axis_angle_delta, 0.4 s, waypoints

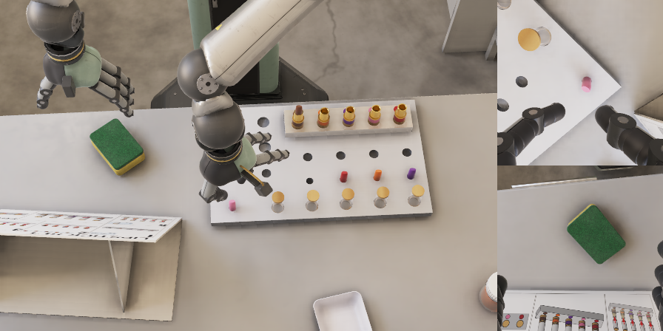R 451 -252 1076, 0 0 -100, 0 100 0, 126, tips 0 -75 145, 23 74 147, 0 74 147, -23 74 147. L 588 -5 1005, -5 5 -100, 64 -76 -7, 26, tips 0 23 145, 23 -102 129, 0 -21 147, -23 -102 129. Base. Camera 1197 31 2255, -46 0 -89, 3 100 -2

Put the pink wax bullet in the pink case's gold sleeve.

right position: 0.0 0.0 0.0; rotation: -0.33 -0.62 0.71 0.1
left position: 0.3 -0.3 -4.2; rotation: -0.08 -0.85 0.52 0.6; gripper: 2.5; thumb: 0.0 0.0 0.0; index: 0.0 0.1 0.0; middle: 0.0 0.0 0.0; ring: 0.0 -0.1 -0.1
base: 0.0 0.0 0.0
